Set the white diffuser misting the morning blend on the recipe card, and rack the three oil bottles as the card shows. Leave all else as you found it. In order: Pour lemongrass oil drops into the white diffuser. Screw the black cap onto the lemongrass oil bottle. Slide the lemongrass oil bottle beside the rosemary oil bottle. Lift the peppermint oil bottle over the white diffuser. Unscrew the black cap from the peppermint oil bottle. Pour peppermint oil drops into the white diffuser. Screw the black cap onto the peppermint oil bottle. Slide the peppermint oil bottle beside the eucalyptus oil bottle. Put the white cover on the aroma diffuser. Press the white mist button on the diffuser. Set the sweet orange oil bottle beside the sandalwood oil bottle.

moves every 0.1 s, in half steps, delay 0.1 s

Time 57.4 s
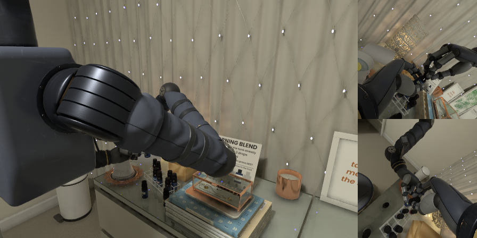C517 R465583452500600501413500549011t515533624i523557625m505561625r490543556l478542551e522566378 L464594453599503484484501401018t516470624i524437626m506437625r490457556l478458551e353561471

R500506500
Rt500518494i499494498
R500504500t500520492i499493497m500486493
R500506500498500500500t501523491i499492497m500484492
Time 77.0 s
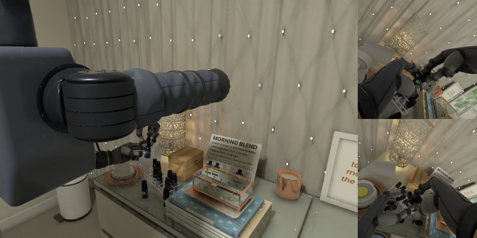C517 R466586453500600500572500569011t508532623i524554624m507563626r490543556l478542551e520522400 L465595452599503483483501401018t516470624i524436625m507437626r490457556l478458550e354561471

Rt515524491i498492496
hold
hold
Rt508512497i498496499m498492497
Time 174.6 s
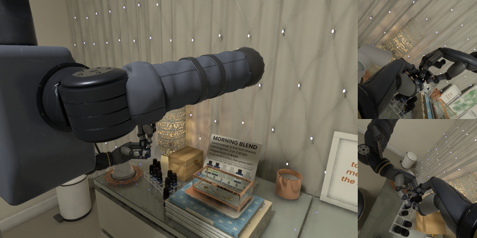C517 R465586452501600500440501580013t514532624i523558625m506561625r490543556l478542551e535509382 L465594453599499484484507401018t515471624i522438626m505438625r488440622l472442609e355563470

R500502502500564502500e496522511
R500500502500582500500
R499500504500596498500
R499500504500604498500e452524562
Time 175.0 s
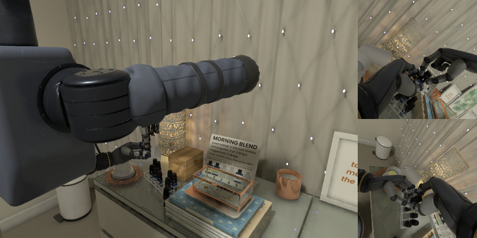C517 R465586452500600500496500600013t514532624i523558625m506561625r490543556l478542551e534514385 L465594452599499484484507401018t515471624i522438626m505438625r488440622l472442609e355563470

R502500502500604500500
R502500502500588498500e445518557
R502502500498572498500
R502500498498568500500t506525491m500487494
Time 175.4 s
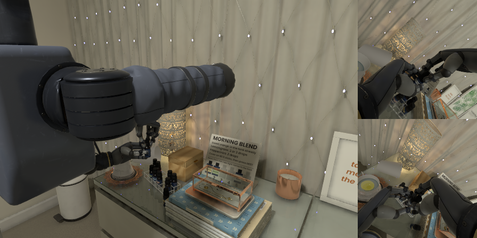C517 R465586453500600500561500580013t513532624i523558625m506561625r490543556l478542551e523519397 L465594453599498484484507401018t515471624i522438626m505438625r488440622l472442609e355563470

R502500498498566500500e453518536 Lt503466486i498522491m500510495
R502502500498564498500e453498534 Le500500500
R500500500498558498500e456478531 Le500500500
R500498498498536500500t510525490i498490496m498485493
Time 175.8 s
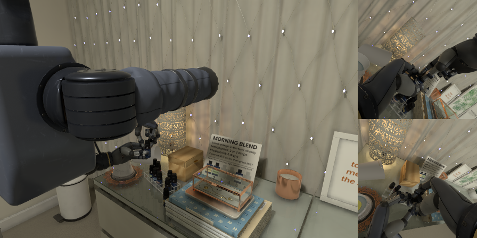C517 R466586453500600500591500542012t511532624i523555625m507562625r490543556l478542551e513521405 L465594452599499484484507402018t515471624i520438626m504439624r488440621l472442609e355563470

hold
R503500496500502500500t513525490m498484492
hold
hold
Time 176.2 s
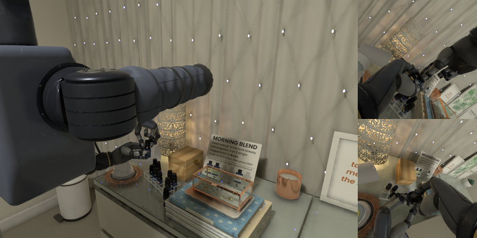C517 R466586453500600500595500532012t511532623i524555625m507563625r490543556l478542551e510519407 L465593452599499484484507402018t515471624i520438626m504439624r488440621l472442609e355563470

R498500500500518500500e486492508
R500500500500534500500e481506513
R500500498500540500500e489542506
R500500498500540500500
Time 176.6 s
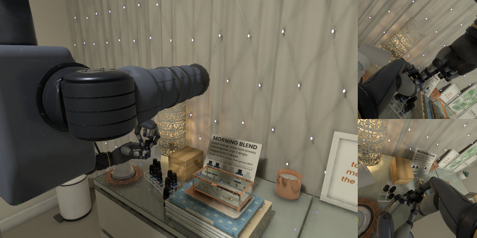C517 R466586453500600500599500516011t512533623i524555625m507563625r490543556l478542551e508520409 L465593452599498483484507402018t515471624i520438626m504439624r488440621l472442609e355563470

R502500498500526500500t512524491m498483492e489528504
hold
hold
hold
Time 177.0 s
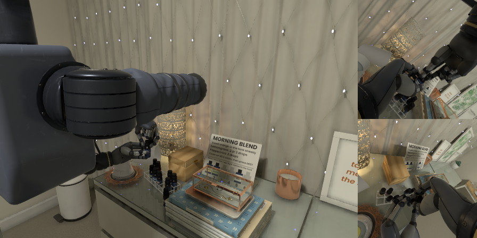C517 R466586453500600500600500501011t513533623i523554625m505563625r490543556l478542551e506526409 L465593452599498483483507402018t515471624i520438626m504438624r488440622l472442609e355562470

R500500500
hold
Rt513524490
hold
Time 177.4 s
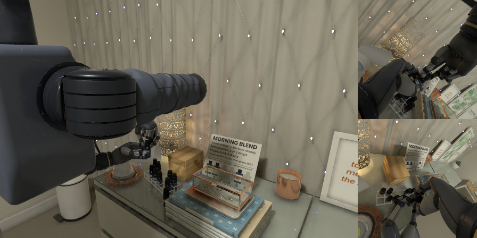C517 R466586453500600500600500501011t513533623i523554625m505563625r490543556l478542551e506526409 L465594452599498483483507402018t515471624i520438626m504438624r488440622l472442609e355562470

Rt511521492i498493497m500485493
Rt504509498i499497499m500494498
Rt499499500i500501500m500501500
Rt499498500i500502500m499502500
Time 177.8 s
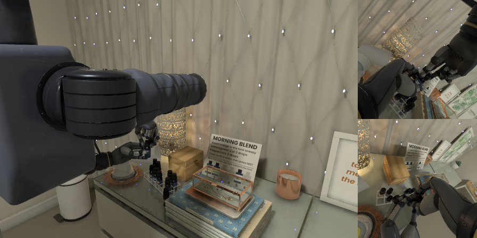C517 R466586453500600500600500501012t514532624i523555625m506564625r490543556l478542551e506526409 L465594452599499483483507402018t515471624i520438626m504438624r488440622l472442609e355562470

Rt499497500i500503500m499503500
Rt500497500i500504500m500503500
Rt501490500i501516500m500510499r500499504l500499503
Ri501520500m501508499
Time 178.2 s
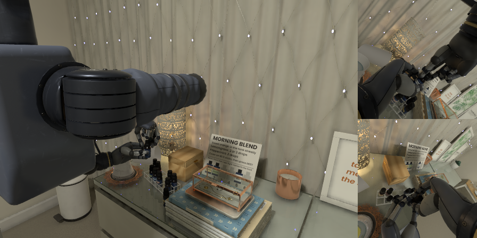C517 R466586453500600500600500501019t513529624i524558624m505568626r490543556l478542551e506526409 L465593452599499484484507402018t515471624i520438626m504439624r488440621l472442609e355563470

Ri500516500m501504500r500498507l501498506
Rt501498501i499505501l500499503
R500500500500496500500i499498501r500500504l500500503 Lt501466486m500509496
R500498500500468500500r500500502l500500502e511470496
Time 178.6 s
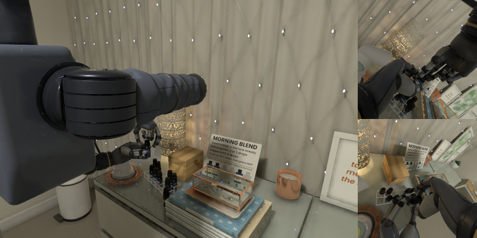C517 R466586453500600500600500501039t514521624i524576625m506574625r490541563l478540556e506526409 L465594453599499484485507401018t516471625i520438626m504439624r488441621l472442609e355563470

R500496498500432500500i500498500r500500502e529442485
R501496494500414502500
R501498494500410502500r500500502l501500501
R501498496500408500500
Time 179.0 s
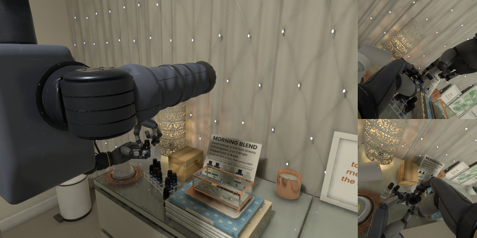C517 R466586452500600500587500550037t515521625i523573626m506573625r490541565l478540558e512518406 L465594453599498484485507401018t516471624i520438626m503439624r488441621l472442609e355562470

R500498498500408500500t500504500i500497500m500497500l501499501
R498500498500408500500t500506500i500495500m500495500l500499501
R500502498500412502500t500506500i500495500m500495500e553486443
R500500500500440502500t500506500i500495500m500495500
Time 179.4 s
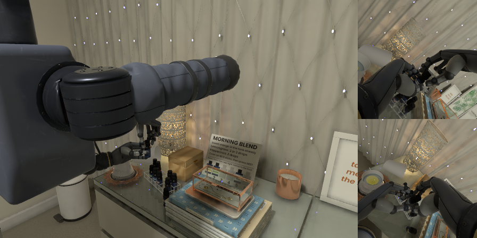C517 R466586452501600499534500594029t515525625i523569626m506570625r490541566l479539559e525514395 L465594453599499484484507401018t516471624i520438626m503439624r488441621l472442609e355562470

R500498500502476502500t500505500i500495500m500495500
Rt500505500i500495500m500495500
Rt500505500i500494500m500495500
Rt500505500i500494500m500494500
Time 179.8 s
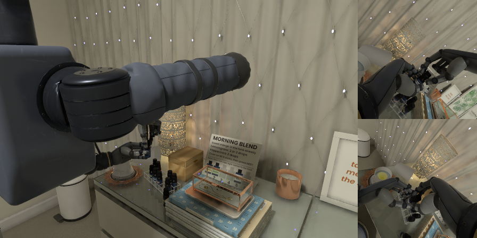C517 R466586452500600500516500599018t515531625i523564626m506564626r490541566l478539559e530512390 L465594453599499484485507401018t515471624i520438626m503439624r488441621l472442609e355563470

Rt500504499i500498499m500498499
Rt501515495i499494498m500494497r500500498l500501498
Rt503525490i498489496m500490495r500500497l501500497
Rt503528488i498486495m499487494l501501497
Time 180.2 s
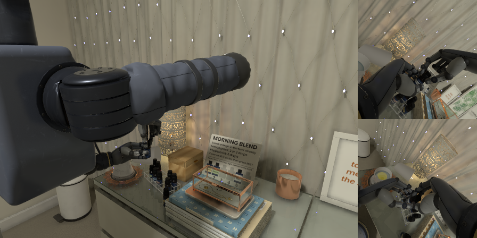C517 R466586452500600500516500599014t515533625i524562626m506563625r490541565l478539558e530512390 L465594453599499484485507401018t515471624i520438626m503439624r488441621l472442609e355563470

R500500500r500500497l501501497
Rt503527488i497485494m499485493r500500497 Lt500466485
Rt503527489l500500498
Rm500486494r500500497l500500498
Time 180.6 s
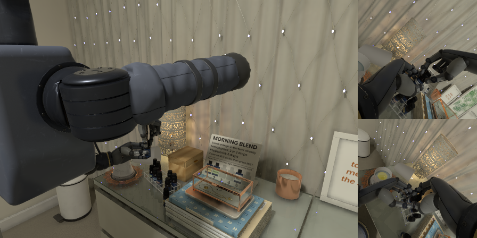C517 R466586452500600500516500599012t515534624i524562625m505562625r490541562l479540555e530512390 L465594453599499484485507401018t515471624i520438626m503439624r488441621l472442609e355563470

R500500502500516500500
R500500502500534500500r500501497l500501498
R498500502500544498500
R498500502498546498500e465506536
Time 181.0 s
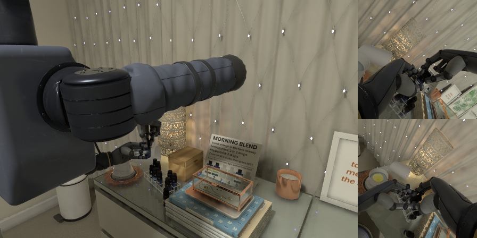C517 R466586452500600500532500595013t513534624i523561625m505562625r490541559l479541553e528514392 L465594453599499484484507401018t515471624i520438626m503439624r488441621l472442609e355563470

R500500502498546500500i498487495r499501498l500501498
R500500502500546500500
R500500500500546500500t510528488i498488496m500485493
R500500500500546500500e469508527 Lt500467486
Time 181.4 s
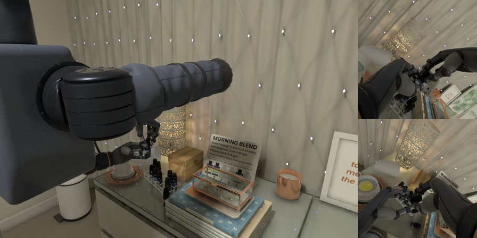C517 R466586452500600500563500578012t508534624i523559624m506563626r490542556l478542551e521516399 L465594453599499484484507402018t515471624i520437626m503439624r488440621l472442609e355562470

R500500502500532498500t514528488i498490496m499484492r500501499
hold
R500500498t517528488m498482492
hold
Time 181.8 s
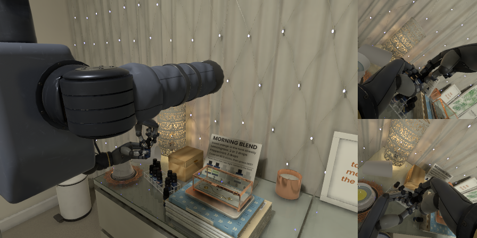C517 R465586453500600500576500565011t506535623i524558624m506564625r490543556l478542550e517517403 L465594453599499484484507402018t515471624i520437626m503438624r488440622l472442609e355562470

Rt519528488
hold
Rt512518495i498494498m500489496 Lt500470488i500521492
Rt501503499i500499499m500498499 Lt500471489m501509496
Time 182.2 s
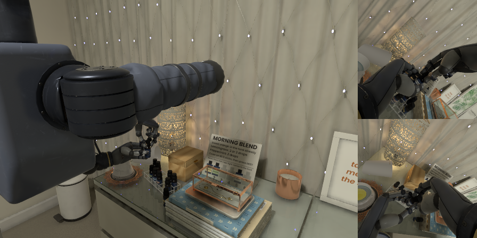C517 R465586453500600500575500566011t508535624i524558624m506564626r490543556l478542550e517517403 L465594453599499484484507402018t515471624i520437626m503438625r488440622l472442609e355562470

Rt499499500i500501500m500501500 Lt499472490i500520493
Rt500498500i500502500m500502500 Lt499473490i500519493m501508496
Rt501497500i500504500m500503500 Lr500505498
Rt503493500i500507501m500506500r500499501l500499501 Lt500473490i500518493
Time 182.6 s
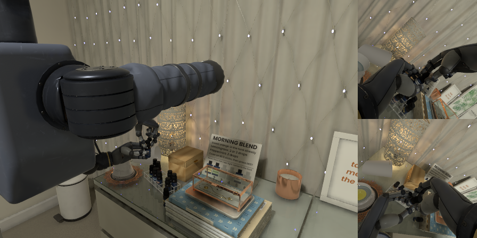C517 R466586453500600500576500566016t505532624i524559624m506566626r490543556l478542550e517517403 L465594453599499484484507402018t514472624i520438626m504438624r488440622l472442609e355562470

Rt507486500i501516501m500511500r500499502l501497503 Li500517494
Rt508487501i500512501m500507500r500498506l500499504
Rt506493500m500503499r500499504l500499503
Rt503499500i499501500l500499506
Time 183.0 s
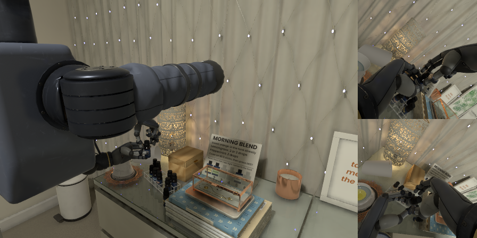C517 R466586453500600500576500565041t513519624i524574625m506575626r490541560l478540554e517517403 L465594453599499484485507401018t514472624i522439626m504439624r488440622l472442609e355562470

R500496500500498500500t501501500r500500502 Lt500473491i499515495
R500486500500492500500l501500504
R500478500500480500500r500500502
R502474498500458502500r500500502 Lt501472491m500506498
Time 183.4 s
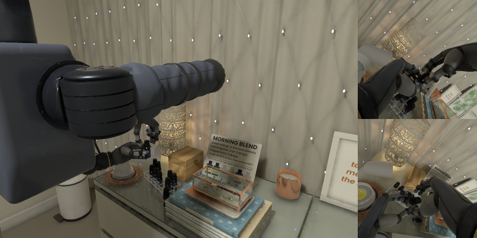C517 R466584453500600500573500569040t514519624i524574625m506575625r490541562l478539559e517516402 L465594453599499484485507401019t514473625i522439626m504439624r488440621l472442609e355562470

R505474497500438502500r500500502
R505476497500426500500r500500502e550470446
R505478497500428500500r500500502e546474445
R503482496500444500500e536486456
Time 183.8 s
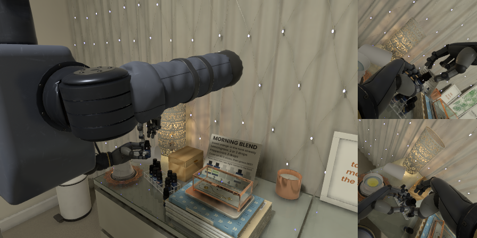C517 R466579452501600499533500594040t514519624i524574625m506575625r490541565l479539559e526511394 L465594452599499484484507401019t514472625i522439626m504439624r488440621l472442609e355563470

R500488500502464502500e524492470
R500496500500484502500 Lt502472490
R500500500500496500500
hold
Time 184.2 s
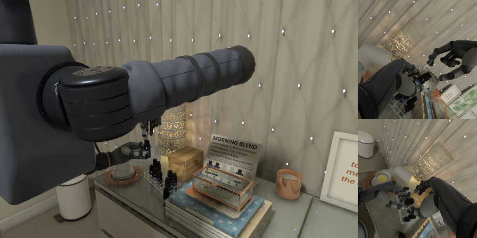C517 R467577452500600500511500599040t514519624i524574625m506575625r490541566l479539559e531508387 L465594453599499484484507401019t514472625i522439626m504439624r488440621l472442609e355563470

hold
Ri500501500
Rt501495501i499508501m500492497
Rt500484502i496519502m499476482
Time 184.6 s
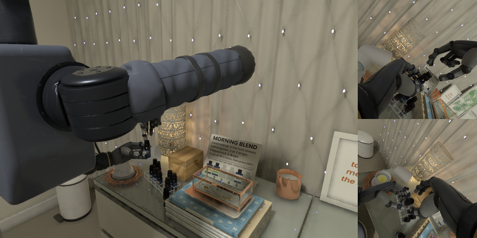C517 R466577452501600500511500599040t514519624i524574625m506575625r490541566l479539559e532508387 L465594453599499484485507401019t514472625i522439626m504439624r488440621l472442609e355563470

Rt500475500i493526499m499472465
Rt500475498i494523497m501479459 Lt503472490
Ri495513497
Rm501498484
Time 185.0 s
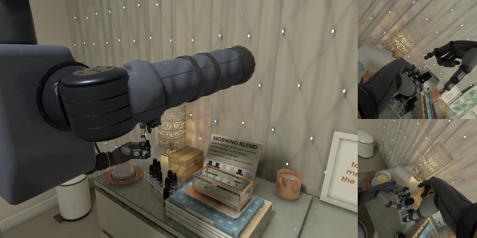C517 R467577452500600500511500599066t515492624i517603625m506544585r490541566l479539559e532508387 L465594453599499484485507401019t515472625i522439626m504439624r488440621l472442609e355563470

Rm500500493
hold
Rt500499500
hold
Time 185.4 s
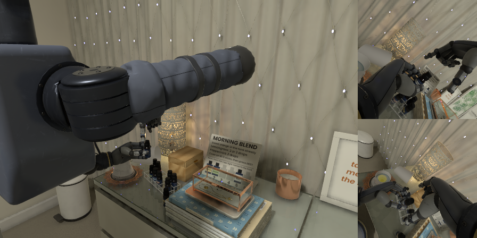C517 R467577452500600500511500599070t515488623i515604624m506544575r490541566l479539559e531508387 L465594453599499484485507401019t515472625i522438626m504439624r488440621l472442609e355563470

hold
R500500498500506500500t500504501i500498501
R498502498502512500500t500505501i500496501m500500499
R496504499502520498500t500511503i500490503m500500497r500500498l500500499
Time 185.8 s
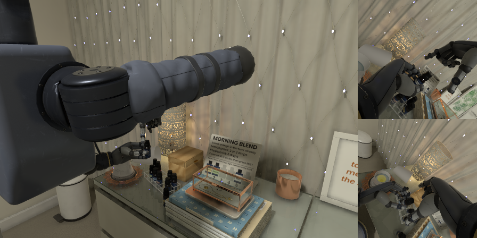C517 R467577452500600500514500599069t515489623i515603625m506544575r490541566l479539559e531508387 L465594453599499484485507401019t515472625i522438626m504439624r488440621l472442609e355563470

R496506499503526496500t500508501i500494500m500499500r500499500l500500501
R496510499503528496500t500510500i500489500m500500501
R498512498503524496500t500506499r500500501l500500501
R500518498500516498500t500507499i500491499
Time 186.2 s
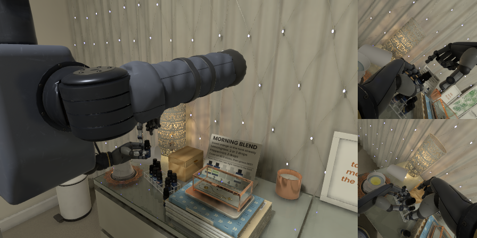C517 R466579452502600502533497594051t515501625i515591626m506543574r490540566l478539560e528510392 L465594453599499484485507401019t515472625i522438626m504439624r488440621l472442609e355563470

R500524498t500503500i500497500
R500520500500502500500t500503500i500496500
R498514500t500504500i500495500e495502505
R498508500i500496500
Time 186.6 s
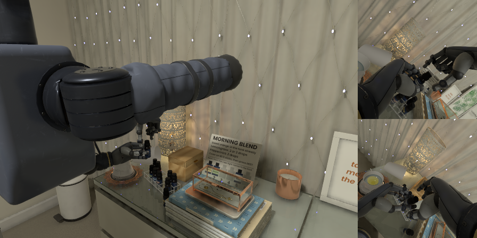C517 R466583452503600502538497593043t515506625i515585626m506544575r490540566l478539560e526513394 L465594453599499484485507401019t515472625i522438626m504439624r488440621l472442609e355563470

Ri500495500
Rt500503500i500495500
Rt500503500i500495500
Rt500504500i500495500
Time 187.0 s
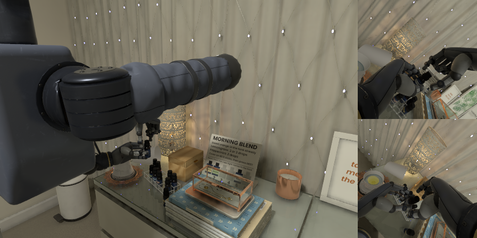C517 R466584452503600502538497593036t515510625i515578626m506544575r490540566l478539560e526513394 L465594453599499484485507401019t515472625i522438626m504439624r488440621l472442609e355563470

Rt500504500i500495500
Rt500504500i500495500 Lt504472490i498516494
Rt500504500i499495500
Rt500505500i499495500
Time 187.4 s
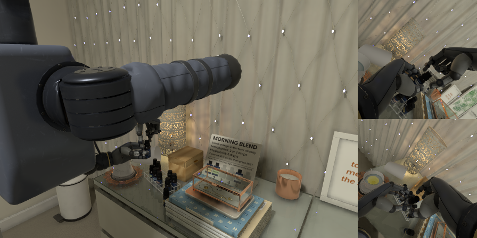C517 R466584452503600502537497593028t515515625i516572626m506544574r490540566l478539560e526513394 L465594453599499484485507401018t515472625i521438626m504439624r488441621l472442609e355563470

Rt500505500i500494500
Rt500505500i500494500
Rt500505500i500494500
Rt500505500 Lt501473490i500517494
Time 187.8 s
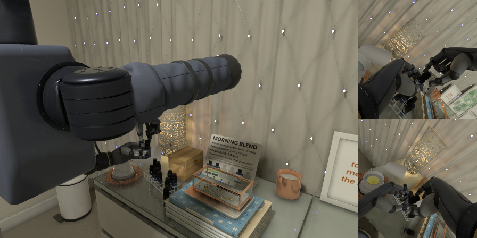C517 R466583452503600502537497593020t515520625i515567626m506544574r490540566l478539560e526513394 L465594453599499484484507401018t516472625i520438626m504439624r488441621l472442609e355563470

Rt500505500i500499500
R500500498t500505500i500500499
Rt500506500
Rt500506500
